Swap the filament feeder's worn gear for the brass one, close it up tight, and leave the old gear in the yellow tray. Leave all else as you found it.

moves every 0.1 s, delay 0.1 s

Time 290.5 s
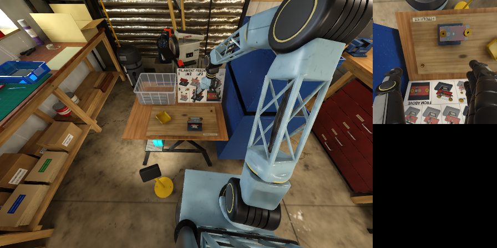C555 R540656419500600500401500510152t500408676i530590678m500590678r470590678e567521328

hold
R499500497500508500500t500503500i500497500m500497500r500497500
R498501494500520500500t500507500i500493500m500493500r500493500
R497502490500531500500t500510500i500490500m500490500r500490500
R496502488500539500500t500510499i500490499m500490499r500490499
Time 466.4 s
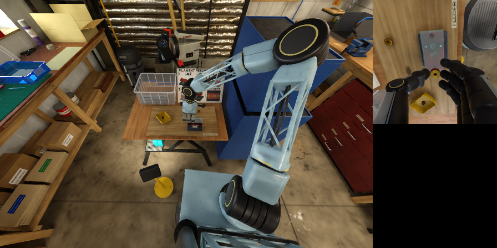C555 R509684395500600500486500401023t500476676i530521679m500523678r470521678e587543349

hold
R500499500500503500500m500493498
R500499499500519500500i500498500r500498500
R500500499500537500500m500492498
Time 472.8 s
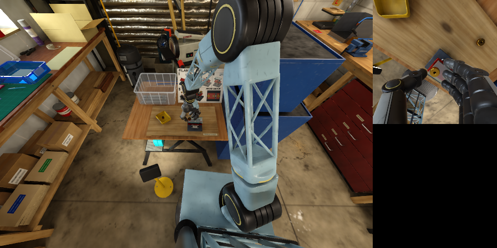C555 R509683395500600500576500565036t500469676i530529678m500529679r470528678e536523329

R500500500499448500500
R501500500499448500500
R500500500500449501500
R500500500500449501500
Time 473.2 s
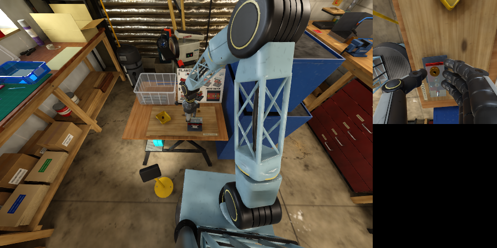C555 R509683395501600500508500600036t500469676i530529678m500529679r470528678e546524332

R501500500500449500500
R500500500500448500500
R499500499499448500500
R500499500499450500500
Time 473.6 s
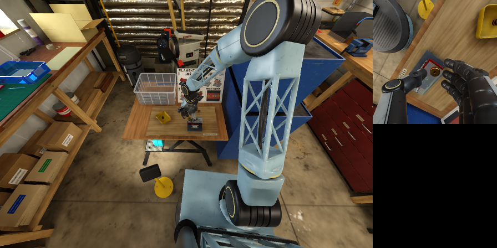C555 R509683395500600500436500577036t500469676i530529678m500529679r470528678e555526336

R501500501500451501500
R501500500500451501500e527510510
R501500500500451500500
R500500500500451500500
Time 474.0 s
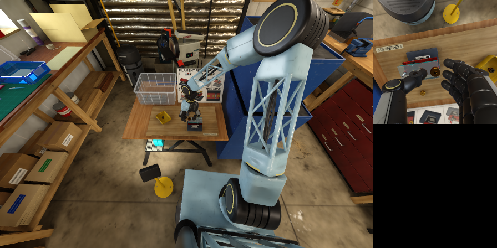C555 R510683395500600500401500513036t500469676i530529678m500529679r470528678e566529340

R500500499500450500500
R501501499500451500500
R500501500500451500500e526517511
R499501500500451500500
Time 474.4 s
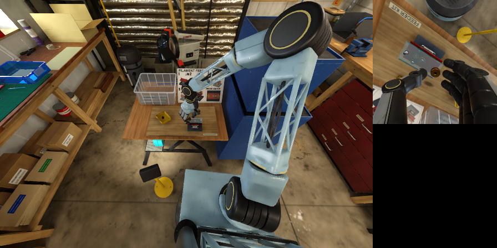C555 R510683395500600500418500442036t500469676i530529678m500529679r470528678e576534343

R500502501500452500500
R500502500500455500500t500501500i500498500m500497500r500498500
R500502500500471500500t500505500i500494500m500494500r500495500
R500500499500489501500m500494500r500495500
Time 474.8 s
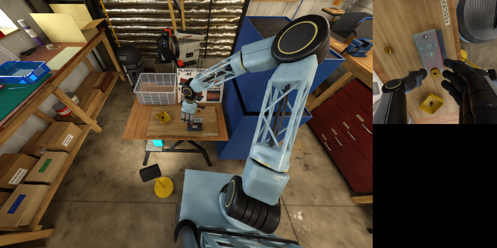C555 R510684395500600500476500403036t500469676i530528678m500528679r470528678e586541348

R500500499t500505500i500494500m500494500r500495500
Rt500505500i500495500m500495500r500495500
Rt500505500r500496500
Rt500501499i500499499m500498499r500500499
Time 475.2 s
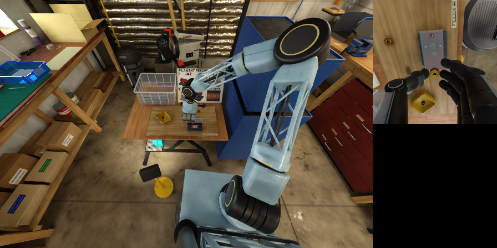C555 R509684395500600500486500401023t500475676i530521678m500522679r470522678e587543348

Rt500504498i500498499m500496498r500499499
Rt500509496i500496498m500494497r500497498
Rt500511496i500495498m500493497r500495498
R500499500500502500500i500495499m500492498r500495499
R499499500500518500500m500491498
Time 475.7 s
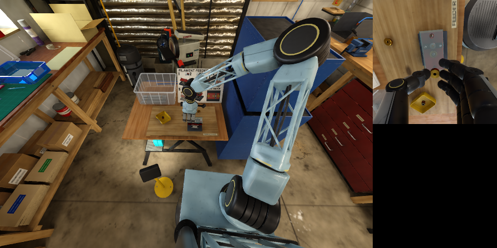C555 R509684395500600500486500401020t500478674i530516677m500521678r470518676e587542348

R499500499500536500500t500510497m500490497r500498500
R499500499500545500500t500510497i500498499m500488496r500498500e479486493
R499500500499547500500
R499501500499548500500t500509498
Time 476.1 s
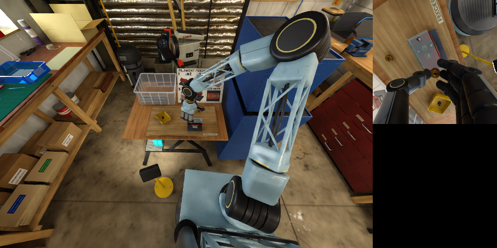C555 R510684395500600500445500417018t500480674i530513676m500521679r470514676e581538346

R499501500500549500500t500507498
R499500500500550500500t500506498i500501500m500490497r500501500
R499501501500550500500t500505499i500501501m500491498
R500501501500549500500t500503499i500502501m500492498r500502501e477491493
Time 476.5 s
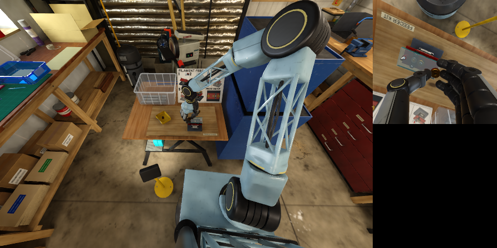C555 R509684395500600500403500474018t500480675i530512675m500522679r470514676e571532342

R500501500500549500500m500491497
R500501500500550500500t500502499i500502501m500493498r500502501
R500501500500551500500
R500501501500551500500m500493498
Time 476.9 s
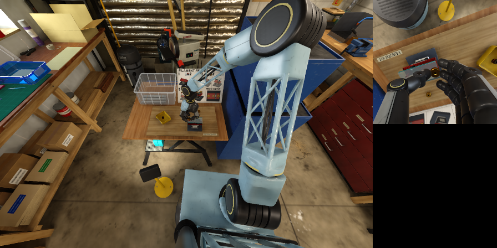C555 R509684395500600500407500538018t500479675i530514676m500521679r470515677e561528338

R500501500500551500500m500493498
R500501500500552499500t500504499m500492498e479496493
R500501500500552499500t500505499i500499500
R501501500500552500500
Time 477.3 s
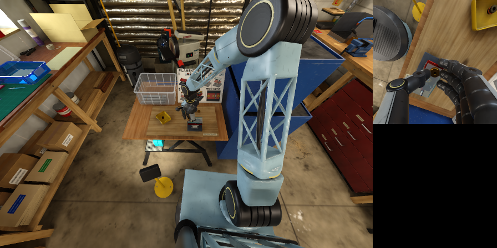C555 R509684395500600500469500595019t500479675i530515677m500520679r470516677e551525335

R501501500500552500500
R501501500500552500500
R501501500500552500500t500503499i500501500m500494498
R501501500500551499500r500501500
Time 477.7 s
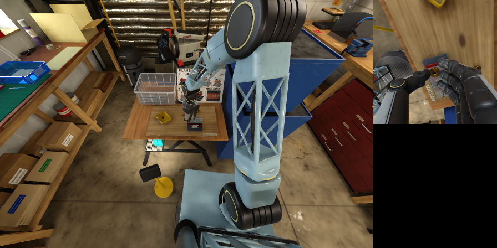C555 R509684395500600499545501589018t500478675i530514677m500520679r470516677e542524331

R500501500500551499500t500502499i500502500m500495498
R500501500500552499500
R500502499500552500500t500505499i500499500m500494498
R500502499500552499500t500507498m500492498r500498500
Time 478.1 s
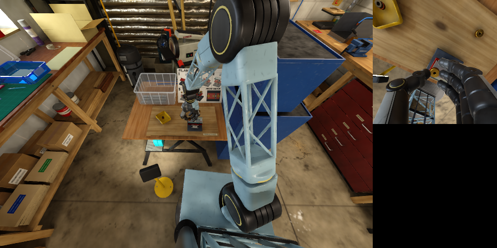C555 R509684395500600499591500542019t500478675i530516677m500520679r470517677e532523328

R501501499500552499500t500509497i500497499m500491497r500497499
R501501500500552499500
R501501500500552499500t500506499i500499500m500492498r500499500e479503493
R501502499500552499500t500502500i500502501m500494498r500502501
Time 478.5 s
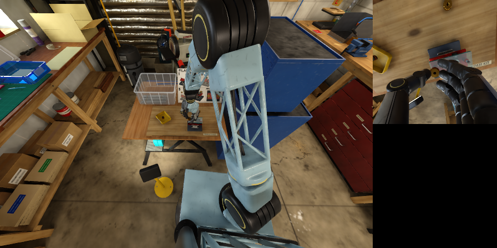C555 R509683395500600500594500466018t500479675i530514677m500520678r470515677e522524324

R501502499500550499500
R500503499500534500500
R499503499500514500500t500500501m500496499r500502500
Rt500499500i500501500
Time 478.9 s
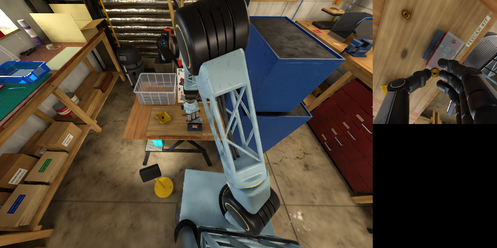C555 R509683395500600500543500410017t500480675i530515677m500520678r470516677e515525321

Rt500499500i500502500
Rm500497499
Ri500500501m500499500
Ri500499500m500501500
Ri500499500
Rt500499500i500500499m500501500r500501500
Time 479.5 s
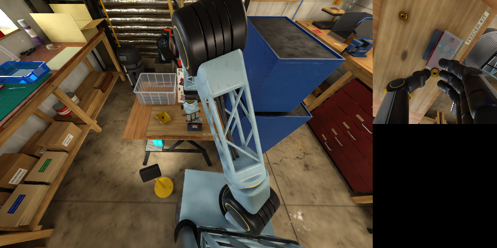C555 R509683395500600500541500409020t500478675i530516678m500521678r470518677e514525321

Ri500501500r500502500
Rt500497500i500503500m500502500r500503500
Rt500493500i500508500m500506499r500506500
Rt500490500i500511500m500508499r500508500
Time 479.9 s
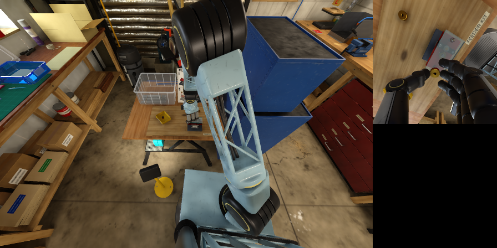C555 R509684395500600500541500409023t500476675i530518677m500523678r470520677e514525321

Rt500493500i500509501m500505500r500507501
Rt500497501
hold
Rt500501500r500501500
Rr500501500
hold
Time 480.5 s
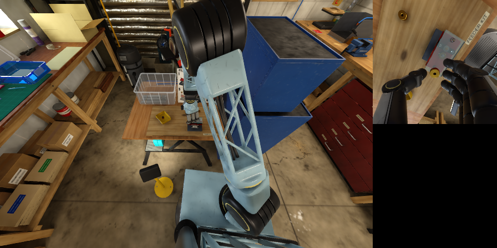C555 R509684395500600500541500409037t500469676i530528678m500529678r470527678e514525321

hold
R500492501500497500500
R501485502500492500500
R504483506500478500500
R507487511500464500500
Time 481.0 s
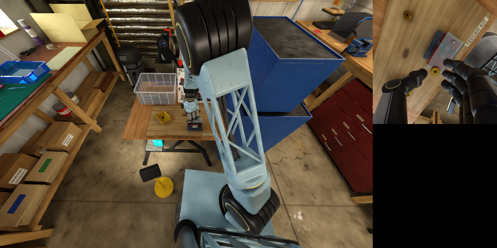C555 R509680396500600500550500413036t500469676i530528678m500529678r470528678e515524320

R511495518500458500500
R513502523500457500500
R515507525499457500500
R516508526500457500500
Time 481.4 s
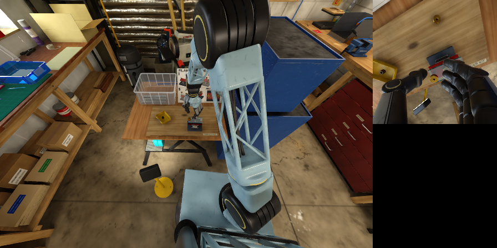C555 R513678403500600500587500452036t500469676i530528678m500529678r470528678e524524325

R516507527500457501500
R515506527500457501500
R515506528500457501500
R515508527501457500500
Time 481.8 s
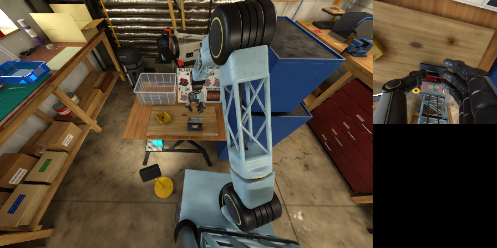C555 R520681415500600499597500522036t500469676i530528678m500529678r470528678e534529335

R516509527501457500500e530514522
R515509526500456501500e531515522
R514510523500457501500e529516520
R510513519501457501500
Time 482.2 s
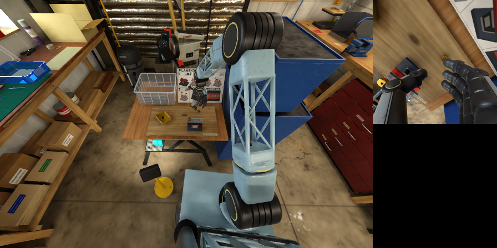C555 R527685427500600499564501577036t500469676i530528678m500529678r470528678e545535345

R508517516501457500500
R507519513500457500500
R505521509500459500500
R505521505500463501500
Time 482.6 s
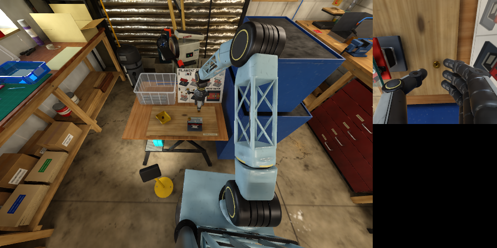C555 R530693433500600499504501600036t500469676i530528678m500529678r470528678e556543353

R503517502501473501500
R501511501501483500500
R499505499500492500500
hold
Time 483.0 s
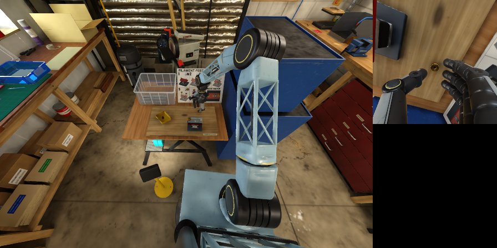C555 R531699435500600500469500595036t500469676i530528678m500529678r470528678e562549358

hold
hold
R500504500
R500509500
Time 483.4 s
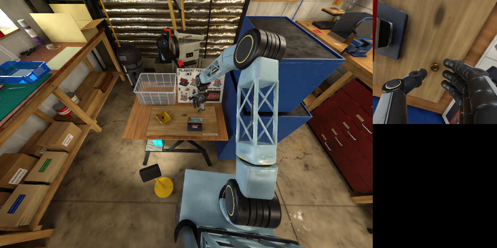C555 R531699434500600500468500595036t500469676i530528678m500529678r470528678e562549358

R500512500
R500512499
R501510499
R501509499
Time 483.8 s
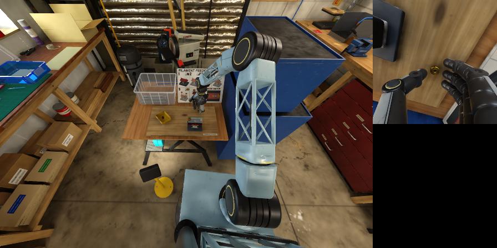C555 R531704434500600499468501595036t500469676i530528678m500529678r470528678e561551360

R500507499
R500506499
R500504500
R500503500t500502500i500498500m500498500r500498500
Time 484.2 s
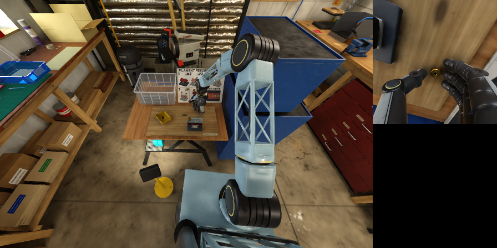C555 R531707434500600499468501595036t500469676i530528678m500529678r470528678e561553361

Rt500505500i500495500m500495500r500495500
Ri500495500
Rt500505500i500495500m500495500r500495500
Rt500505500i500495500m500495500r500495500
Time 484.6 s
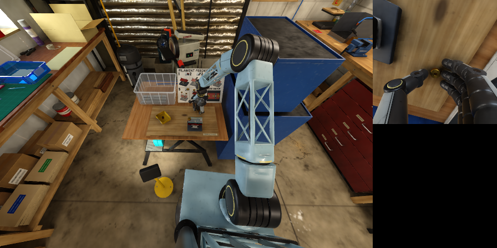C555 R531707434500600500468500595028t500473676i530524678m500525678r470524678e561554361

Rt500505500m500495500r500495500
Rt500502500i500499500m500499500r500499500
Rt500504498i500498499m500498499r500499499
hold
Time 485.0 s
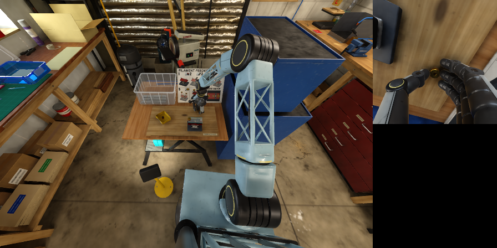C555 R531707434500600500468500595022t500476676i530520678m500522678r470520678e561553362

Rt500505498i500498499m500496499r500498499
Ri500498500
R500499500t500503500m500497500r500499500
R500497500
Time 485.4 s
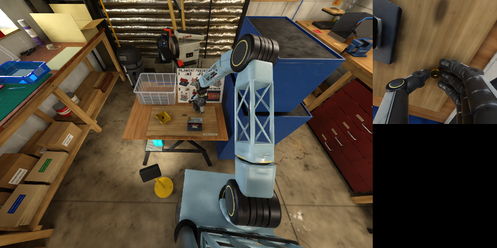C555 R531708434500600500468500595021t500478675i530518677m500522678r470519677e561554362

R500494500m500496499
R500491500m500495498
R500489500t500503499m500494498r500499500
R500488501
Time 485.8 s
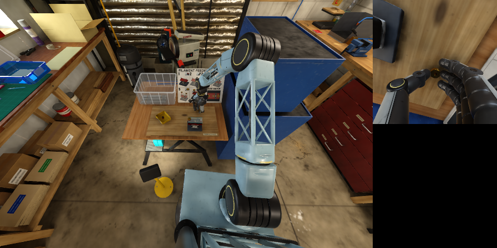C555 R531705434500600500468500595021t500478676i530517677m500522678r470518677e561552361

R500489501m500495499
R501492500
R501496500
R500498500
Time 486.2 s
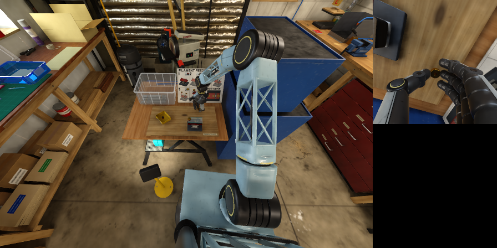C555 R531701434500600500469500595021t500478676i530517677m500522678r470518677e561550359

hold
hold
R501491499500488500500
R501482498500474500500e517493493
R500476495500464500500e523490491
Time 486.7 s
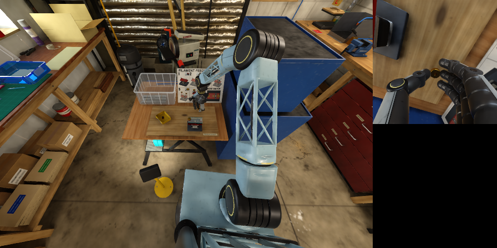C555 R531700434500600499462501593021t500478676i530517677m500522679r470518677e563549358

R500475491500458500500
R499476487500455500500
R500478482500454500500
R501482478499455500500
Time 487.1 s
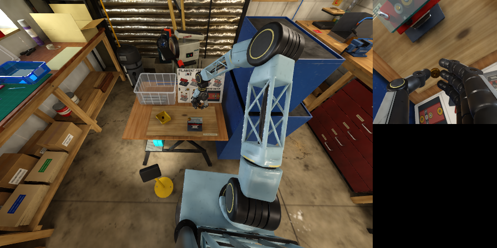C555 R531689431500600500416500555021t500478676i530517677m500522679r470518677e572544353

R501484475499455500500
R501485472499455500500
R501487470499455500500e526492484
R501487470499455501500
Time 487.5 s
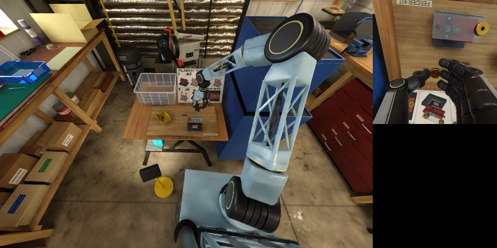C555 R532682420500600500401500490021t500478676i530517677m500522679r470518677e581539347

R502487470499454501500
R501486469500454500500
R500487469500455500500
R500490472499455500500
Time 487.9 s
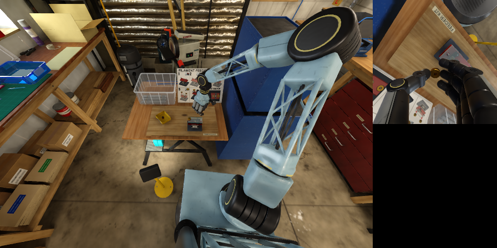C555 R532676407500600501430500429021t500478676i530517677m500522679r470518677e592535339

R500495475499455500500e525505493
R499503482499457500500
R500509488499463500500
R500511495499477500500
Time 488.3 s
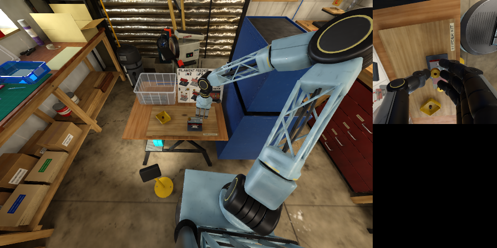C555 R532674397500600501489501401021t500478676i530517677m500522679r470518677e602535335

R500510499499491500500
R499506500
R500502500
hold
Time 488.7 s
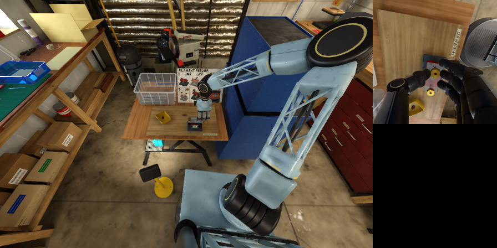C555 R532678395500600499510499401021t500478676i530517677m500522679r470518677e605540338

hold
R500502500t500504499i500499500m500493498r500499500
R500504500t500506498i500498499m500492497r500498500
R500505500t500507498i500497499
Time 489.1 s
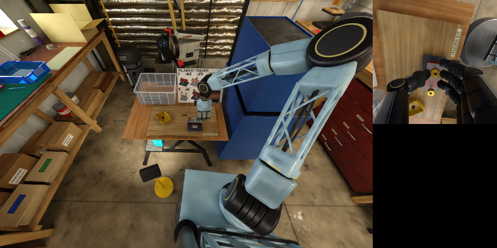C555 R532678395500600499510499400021t500478676i530517677m500522678r470517677e604540338

R500505500
R500505500
R499505500
R499505500t500504499m500493498
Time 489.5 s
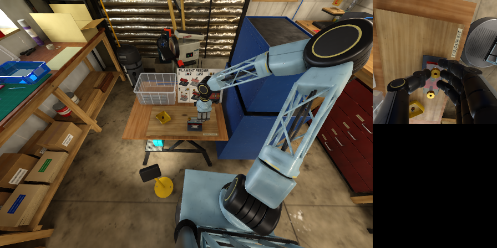C555 R532680395500600499510499400020t500479675i530515677m500522678r470516677e604541339

R500504500i500501500
R500503500t500503499r500501500
R500503500t500503499
R500503500m500494498
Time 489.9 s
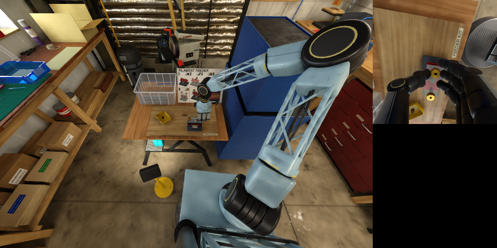C555 R532682395500600499510499400020t500479676i530515677m500522678r470516677e604542340

R500502500i500501501m500493498
R500501500i500500501m500492498
R501501499501503500500t500504499
R501500499501519500500
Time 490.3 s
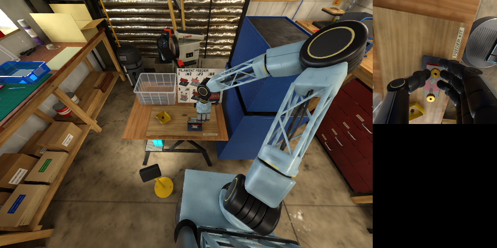C555 R532683395500600499510499400020t500478676i530516677m500522678r470517677e604542341

R500500499500537500500t500503499m500494498
R500500500500546500500i500501500e480486496
R500500500500548500500t500503499m500496499r500501501
R501500499500548500500t500502499
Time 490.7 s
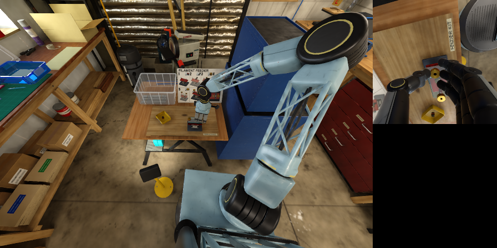C555 R532684395500600500465500406020t500478676i530516678m500521678r470517677e598537339

R500500499500548500500
R500500500500549500500m500495499
R501500500500549500500t500504499
R500500500500549500500m500494499
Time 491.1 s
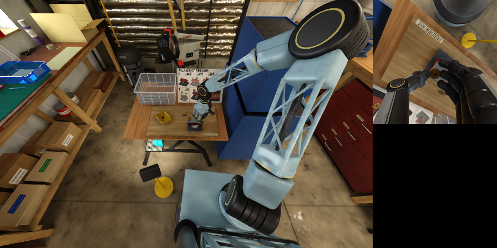C555 R532684395500600500411500454021t500478676i530516678m500522678r470518678e587531337

R500500500500550500500t500504499i500499500m500494498r500499499
R500500500500551500500t500503499
R500500500500552500500i500500499e477493495
R501500500500552499500t500502500i500501500m500495499
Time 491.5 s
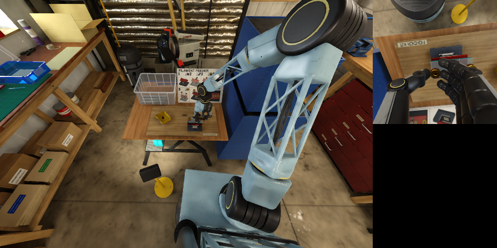C555 R532684395500600500404500527020t500478676i530516678m500522678r470517677e575526334

R501500501500552499500i500501500
R500500500500551500500t500504499i500499500m500493498
R501500500500551500500t500504499i500499500m500494498
R501500500500552500500t500503499i500500501
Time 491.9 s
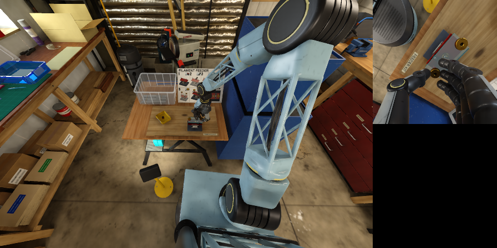C555 R532684395500600500450500587021t500478676i530516677m500522679r470517677e565523332

R500500500500552500500t500502499i500501500m500495498r500501500
R500500500500551500500i500501500m500496499r500501501
R500500500500551499500t500502499i500501500
R500500500500551499500t500503499
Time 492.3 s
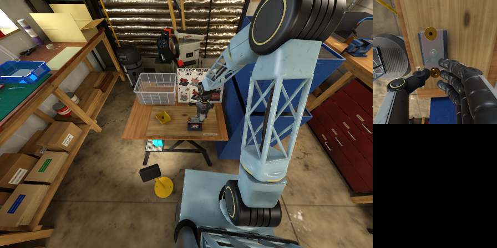C555 R532684395500600500516500599021t500477676i530516678m500522678r470517677e555521330

R500500500500552500500t500505499i500499500m500495499r500499500e480498496
R500500500500552500500
R500500500500551499500
R500500501500551499500t500505498i500501500m500497499
